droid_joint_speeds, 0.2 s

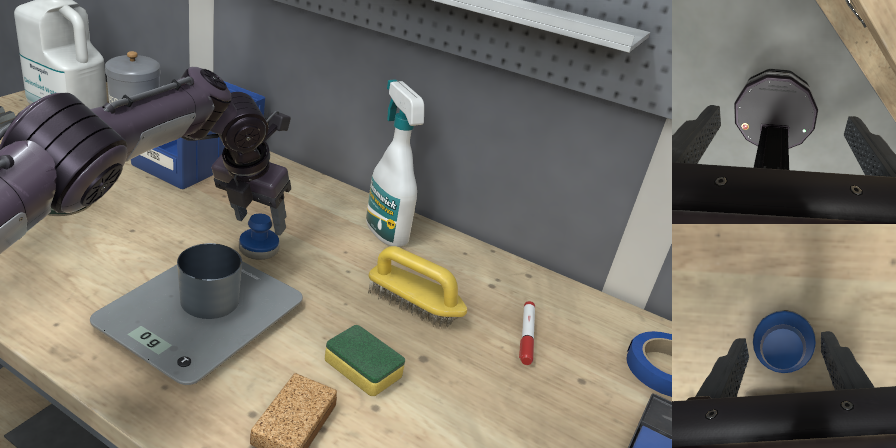R joints -61 139 12 41 -42 43 142, 619 -649 961, 27 -20 -94, -60 -80 0, 64. L joints 143 4 -111 83 -84 54 162, 445 -14 1134, 0 0 -100, 0 -100 0, 110. Torso joints 655. Camera -356 -544 1573, 83 -20 -53, -17 -98 10

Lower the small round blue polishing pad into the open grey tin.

[-0.17, 0.02, 0.03, -0.14, 0.09, 0.05, 0.05, 0.42, 0.00, 0.00, 0.00, 0.00, 0.00, 0.00, 0.00, 0.00, 0.000]
